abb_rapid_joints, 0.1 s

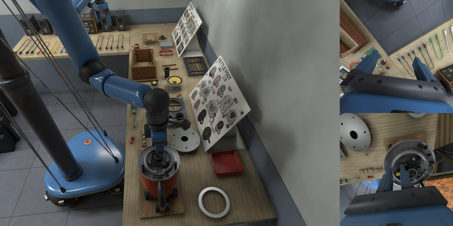R joints 84 19 85 0 -104 134, 130 -681 216, 0 0 -100, -62 -79 0, 23. L joints 12 18 97 0 -114 -3, 520 309 270, 0 0 -100, -16 99 0, 94. Torso joints 827. Base. Camera -157 -1033 841, 49 51 -70, 72 -69 0
T_ROB_R: MoveAbsJ [84.0,18.6,85.1,0.1,-103.7,134.2], vmax, fine, tool0;
T_ROB_R: g_MoveTo 23.0;
T_ROB_L: MoveAbsJ [12.0,17.7,96.6,0.0,-114.4,-2.8], vmax, fine, tool0;
T_ROB_L: g_MoveTo 94.0;
Set_torso [827.3];
Set_base [0.0,0.0,0.0];

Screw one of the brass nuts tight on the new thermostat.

T_ROB_R: MoveAbsJ [84.0,18.6,85.2,0.0,-103.7,134.0], vmax, fine, tool0;
T_ROB_R: g_MoveTo 24.2;
Set_base [0.0,-0.2,0.0];
